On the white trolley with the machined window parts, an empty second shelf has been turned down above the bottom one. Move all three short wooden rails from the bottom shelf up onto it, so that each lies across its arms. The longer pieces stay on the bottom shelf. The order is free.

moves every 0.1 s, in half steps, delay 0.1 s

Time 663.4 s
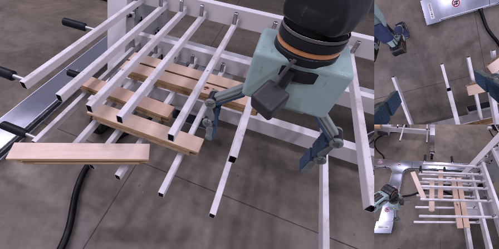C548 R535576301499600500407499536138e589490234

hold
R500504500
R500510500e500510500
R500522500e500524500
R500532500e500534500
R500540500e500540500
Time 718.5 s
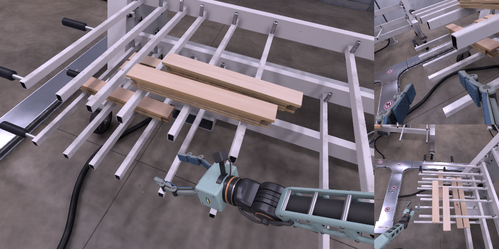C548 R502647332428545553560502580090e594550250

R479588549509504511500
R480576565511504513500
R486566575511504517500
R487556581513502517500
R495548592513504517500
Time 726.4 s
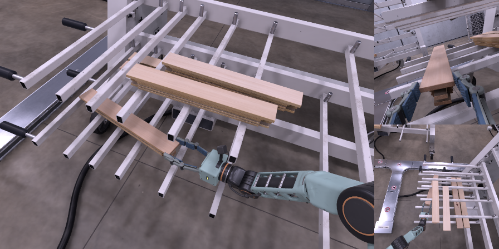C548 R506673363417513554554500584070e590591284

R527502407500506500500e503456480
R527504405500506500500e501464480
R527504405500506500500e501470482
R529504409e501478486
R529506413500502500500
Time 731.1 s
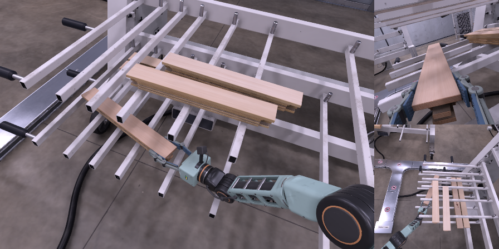C548 R492675371424517563564500577068e581597283

R525490445500500500500
R530494430
R535496418
R537496416
R537494418500494500500
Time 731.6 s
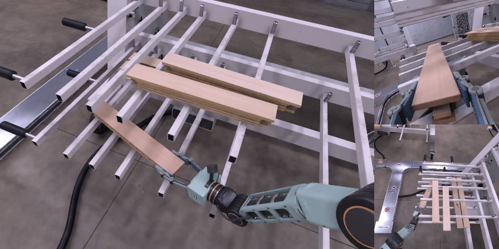C548 R500675353425517564565500576068e583587279

R539492418500492500500
R538494422500492502500
R534498430500492502500
R529504444
R522506461e502498500
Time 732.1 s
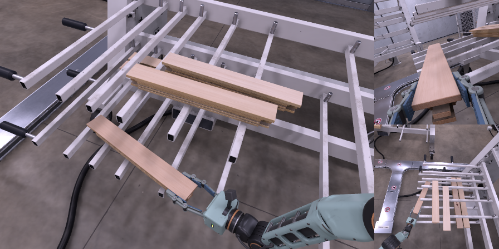C548 R511674331422518560561500579068e587578276

R513504481500498500500e498500500
Re498500500
hold
hold
R498500500500498500527
hold
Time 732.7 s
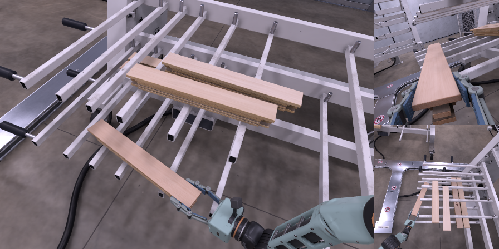C548 R513675329422517560561500579068e587578276

hold
hold
hold
hold
R500500502498500498500
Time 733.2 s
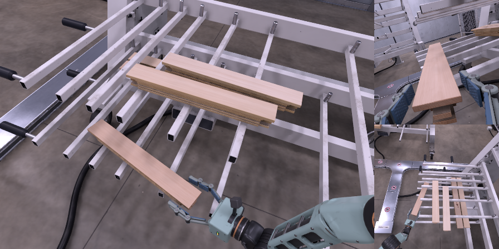C548 R512675329421517559560500580095e587578276

R494500506494500494500
R483500511489502485500
R473500520485502479500
R467502524481502475500
R466504528480502473500
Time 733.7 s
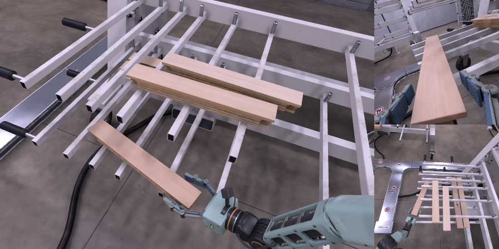C548 R507676333426535557561500579095e585571270

R460500530481502473500
R454500537483502477500
R446502539487502481500e470508492
R444506541493502488500e460522500
R444510537e463534510
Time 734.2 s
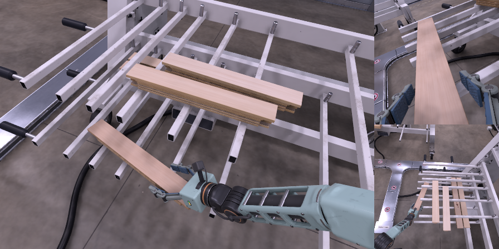C548 R495676342434554552562500579095e581569266

R460514534e475534517
R473514524e483528515
R487508513e492516508
Re496506502
R500500500
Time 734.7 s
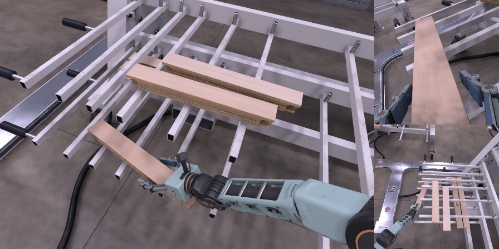C548 R487679349435555552562499578095e576577270

hold
hold
hold
R500500500500500500460
R500500500500500500460
R500500500500500500460
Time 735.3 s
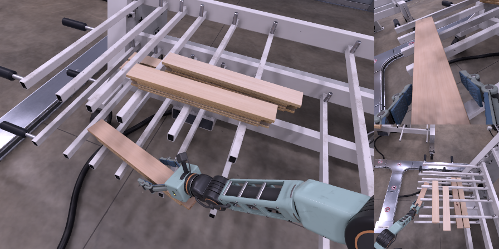C548 R487679349435555552562499578094e575577269

R500500500500500500460
R500500500500500500460
R502500500500500500490
R502500500500500500490
R502500500500500500490
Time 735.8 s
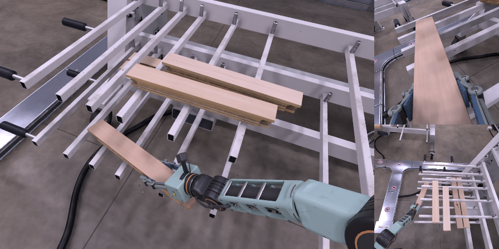C548 R487679349435555552562499578066e575577269

R500492500500500502500
R500480500502500504500
R500466500504500506500
R498458498506500506500
R498466500506500506500
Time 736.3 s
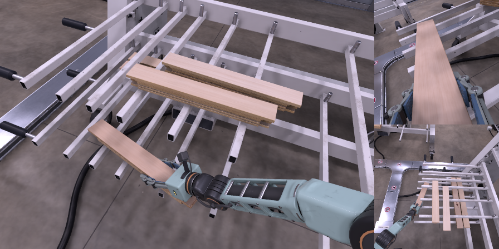C548 R487676348434554552562500578066e577575269

R500480500
hold
R500494500504500504500
hold
R500496498502500504500
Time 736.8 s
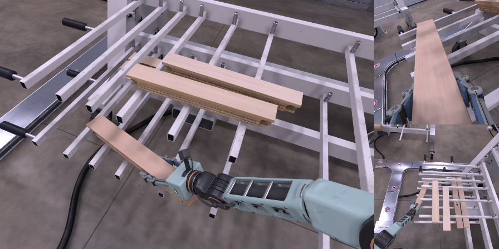C548 R487672348433551554562499578066e577573267

hold
hold
hold
R515476483504494502500
R528456462504488502500
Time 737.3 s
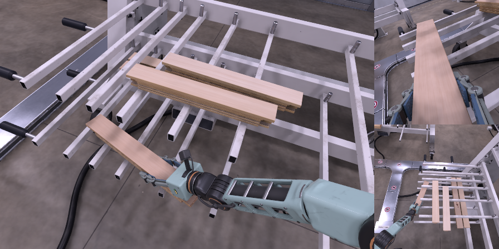C548 R488671347432551552561499579066e579572267

R539436448502484504500
R542430438500480502500
R543422440502480502500
R543418444502482504500
R543416454502484504500e590462469
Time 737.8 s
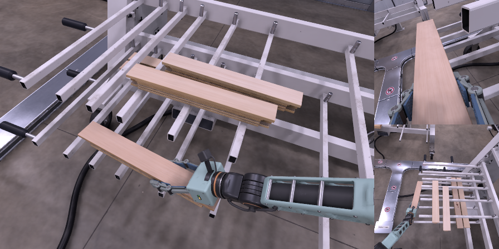C548 R498655333425551541548499588066e596560262

R540410464502484504500e580466462
R540406474502488504500e551462445
R537404482500490504500e520458431
R534398500500494502500
R531392516
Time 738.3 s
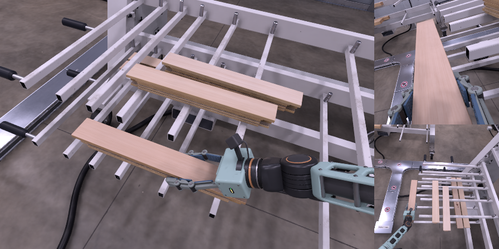C548 R510628325420551531536499593066e611547244

R534398532502500504500
R539412546
R542438570
R537462584
R535490590502504504500
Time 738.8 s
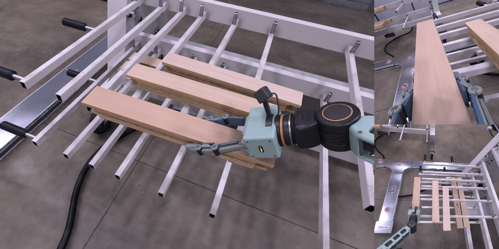C548 R520609340420552530535500594066e612546243

R531506584
R524522567
R514530543
R505536518502504502500
R502538504500502500500
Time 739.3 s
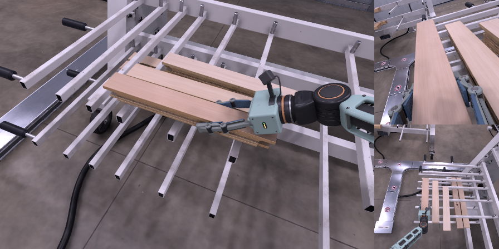C548 R526615355420551532537499593066e613553255

R500534498500500498500
R502524500500500498500
R500510498500500500500
hold
hold
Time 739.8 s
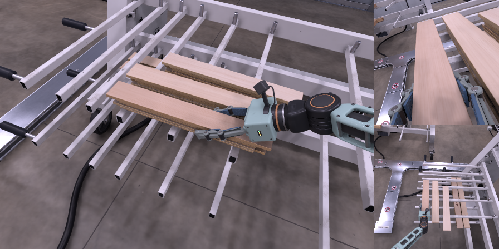C548 R526622355421553532537499593066e613555257

R502504500498500498521
hold
R500502500
hold
R500496498
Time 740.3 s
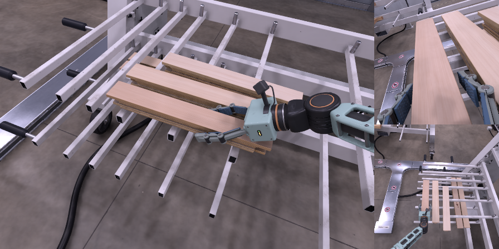C548 R526622355422554532537499593087e613555257

R502468496
R504436494
R507412490
R511406487
R509402474
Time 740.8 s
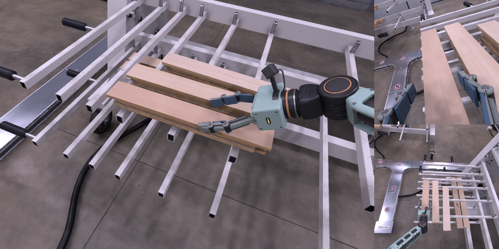C548 R527608353422554532537499593087e612551252

R508404460
R513414451
R517428449
R513450451
R508468458
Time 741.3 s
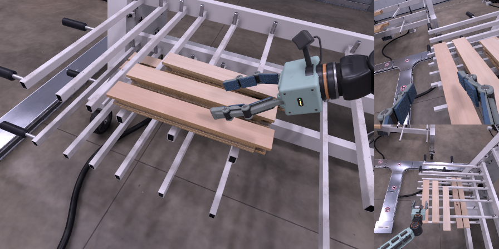C548 R531584340422553532538499593087e611543234

R503486476
hold
hold
hold
hold
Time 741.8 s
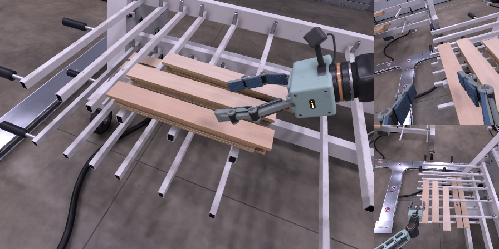C548 R531582337422554532537499593087e611542231

hold
hold
hold
hold
hold
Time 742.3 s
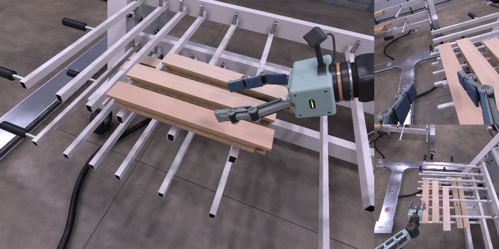C548 R531582337422554532537499593087e611542231

hold
hold
hold
hold
hold
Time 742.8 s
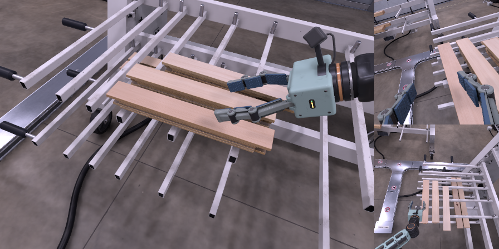C548 R531582337422554532537499593087e611542231

done
